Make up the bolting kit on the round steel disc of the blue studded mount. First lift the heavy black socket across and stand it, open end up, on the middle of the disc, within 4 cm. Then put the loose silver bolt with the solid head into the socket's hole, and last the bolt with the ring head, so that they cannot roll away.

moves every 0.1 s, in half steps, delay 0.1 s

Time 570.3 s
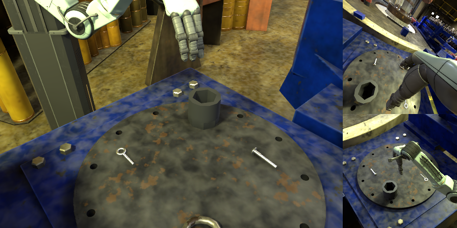C539 R508584427506600497533495406115t519487648i527625649m505626650r484626645e426583474

hold
Rt500498500i500503499m500501500
Rt500490496i500512494m500507496r500503498
Rt499481490i500521487m500517489r500512493
Rt501475483i500525481m500524482r500522485
Rt501480484i500519482m500523482r500524483
Rt501488488m500513488r500514488
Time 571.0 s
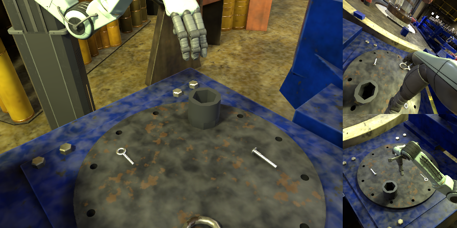C539 R508584427506600497533495406115t520464635i527648634m505646636r484643635e426583474

Rt497495494i500504495m500506494r500506493
Rt499498497r500505495
Rr500504496
R500502500502498496500
R500508500505496492500
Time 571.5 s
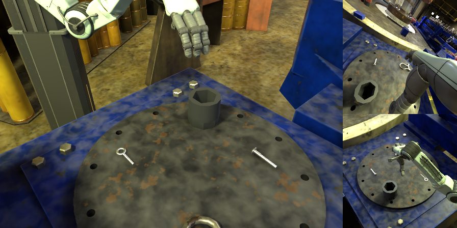C539 R508584427507600497533495406115t519457626i527655626m505656627r484656623e426583474

R498514498509494487500
R498518496513492479500
R498522496518490473500
R498526498520490471500
R498528498520490471500
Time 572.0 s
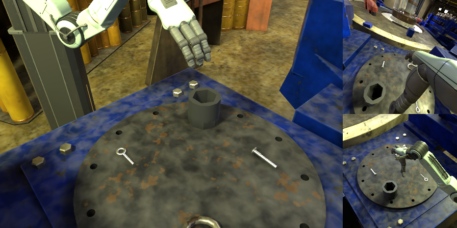C539 R509589427524597510540500408115t519457626i527655626m505656627r484656622e419590470

R500528496518490469500
R500528496518490469500
R498528498520488469500
R500528496520488469500
R500530496520490471500
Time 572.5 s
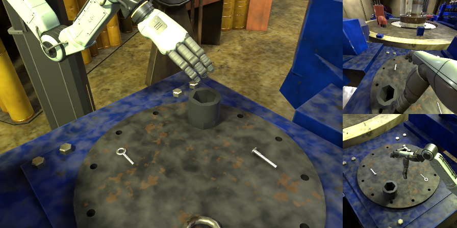C539 R510596427547583530550503413115t519457626i527655626m505656627r484656622e404600467

R500532496518490471500
R502532498518490469500
R502532498520488469500
R502532496520488469500
R502530496518490471500
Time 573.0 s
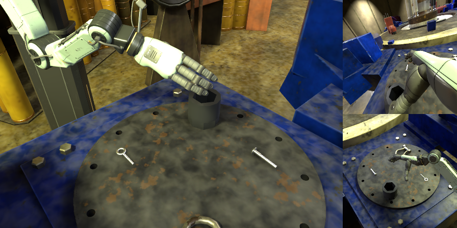C539 R511604428563560550560503420115t519457626i527655626m505656627r484656622e391606467

R502530498518492473500
R502526498516494477500
R500518498511496483500
R500510498507498490500
hold
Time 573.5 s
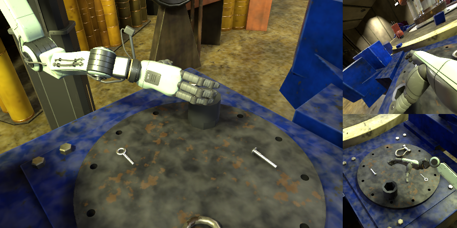C539 R512609428569538561566500425115t519457626i527655626m505656627r484656622e385609467

hold
hold
hold
R500506500
R500518500e500516500
R500532500e500534500
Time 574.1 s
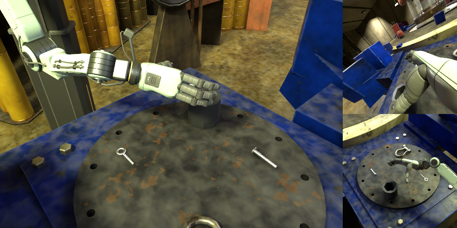C539 R512610427569538561566500425115t519457626i527655626m505656627r484656622e385609467

R500544500e500542500
R500548500e498542500
R500548500e498542500
R498544500e500542500
R498540500e500540500
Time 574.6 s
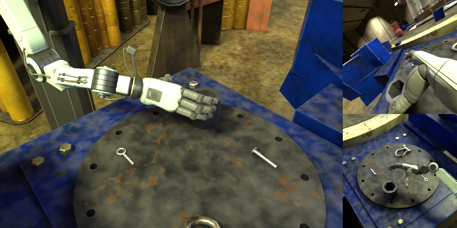C539 R512623427569538561566500425115t519457626i527655626m505656627r484656622e385619467

R500538500e500538500
R500536500e500538500
R500536500e500538500
R500528500e502538498
R500514500e502526498
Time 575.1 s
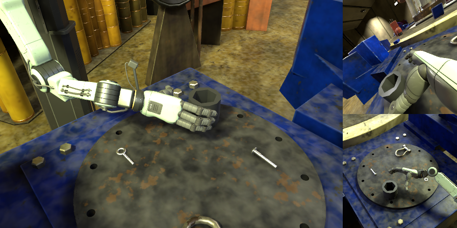C539 R512634427569538561566500425115t519457626i527655626m505656627r484656622e385630467

hold
hold
hold
hold
R508510507502500494500t501501501i500499501m500499501r500499501
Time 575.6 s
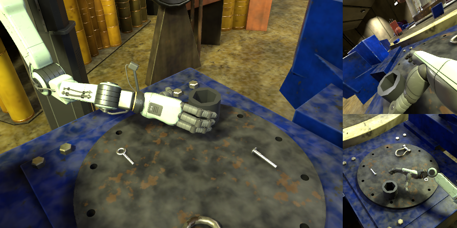C539 R512634427569538561566500425115t519457626i527655626m505656627r484656622e385634467

R517522517505498488500t501505504i500496505m500495505r500496505
R528536528507498482500i500495505r500495505
R538544535509500479500t500505504i500494505m500495505r500495505
R540542537509500483500t500504505i500495505m500495505r500494505
R538532535507502488500t500505506i500495505m500494505r500494505
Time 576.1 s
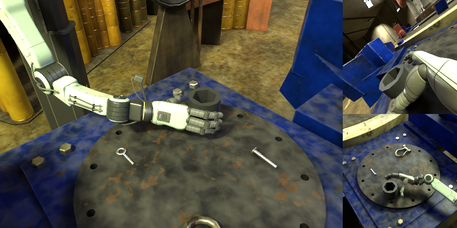C539 R519642434573524564567495426115t519462630i527649632m505650633r484651628e386634469

R532522528504502494500t500508506i500493506m500492506r500492506
R523514522t500510506i500490507m500491507r500491507
R511504511t500509506i500489508m500490508r500490508
Rt500503503i500489507m500489507r500490508
Rt500492495i500498501m500498501r500494504
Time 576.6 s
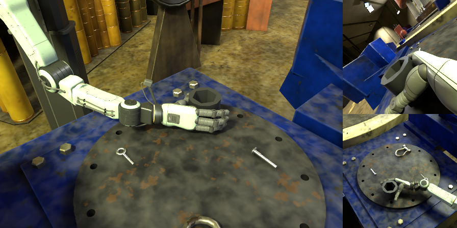C539 R526646440574519565567495426115t519474640i527636643m505637643r484637639e390633470

Rt500495497i500500499m500502498
Rt500498498
Rt500505502i500497501m500499500r500498501
Rt500505502i500496502m500497501
Rt500501500i500499501m500498502r500497502
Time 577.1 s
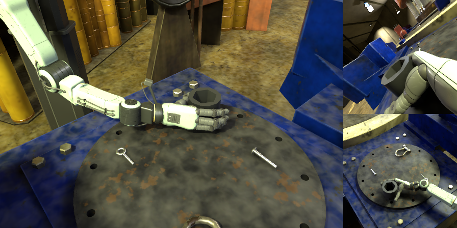C539 R526646440574519565566495425115t520472639i527633644m505636643r484632642e390633470

Rt500503502i500504499m500497503r500495503
Rt500504503m500497503
Rt502504503m500495503r500495501
Rt503502501i499499500m500494502
Rt500503502i497496502m500470499r500485501
